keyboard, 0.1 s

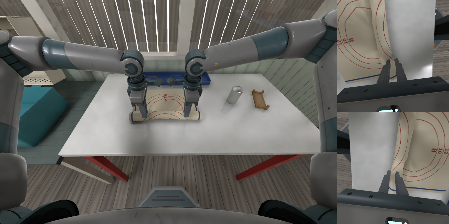R 92 436 371, 0 100 0, 0 0 100, 18. L -118 434 365, 0 100 0, 1 0 -100, 18. Base. Head 0 49. Camera 1333, 0 75 66, 100 0 0

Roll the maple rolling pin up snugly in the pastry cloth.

R> f1 L> f1
